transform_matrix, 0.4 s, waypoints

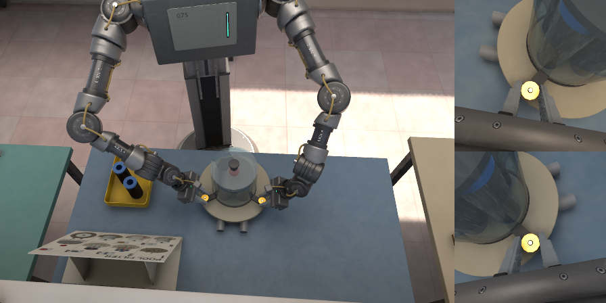R 517 -76 71, 17 55 -82, 95 -30 0, 28. L 561 145 71, -11 -56 -82, -98 20 0, 28. Base. Camera 1050 -32 1319, -50 5 -86, 13 99 -2
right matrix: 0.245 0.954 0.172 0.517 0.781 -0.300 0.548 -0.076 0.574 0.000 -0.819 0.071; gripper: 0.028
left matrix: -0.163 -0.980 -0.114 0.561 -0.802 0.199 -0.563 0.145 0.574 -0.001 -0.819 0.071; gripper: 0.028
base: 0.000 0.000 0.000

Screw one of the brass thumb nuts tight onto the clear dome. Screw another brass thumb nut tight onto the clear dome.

right matrix: 0.483 0.807 0.340 0.516 0.662 -0.591 0.461 -0.075 0.573 0.003 -0.819 0.072; gripper: 0.000
left matrix: -0.416 -0.863 -0.285 0.561 -0.706 0.505 -0.496 0.145 0.572 -0.005 -0.820 0.071; gripper: 0.000
